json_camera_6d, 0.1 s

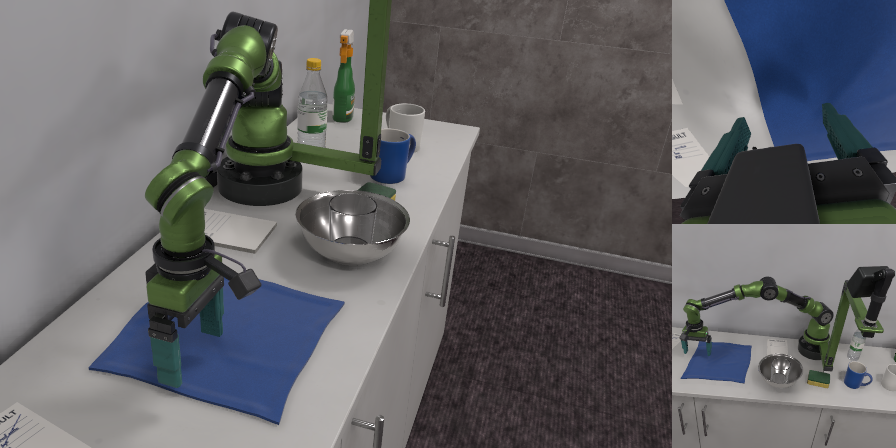R -181 157 844, -4 87 49, 33 -45 83, 93. Camera 1332, 4 -87 -48
{"arm": {"position": [-0.181, 0.157, 0.844], "rotation": [-0.943, -0.196, 0.268, 0.329, -0.446, 0.832], "gripper": 0.093}}

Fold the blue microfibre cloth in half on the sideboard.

{"arm": {"position": [-0.181, 0.165, 0.846], "rotation": [-0.944, -0.194, 0.267, 0.328, -0.446, 0.833], "gripper": 0.089}}
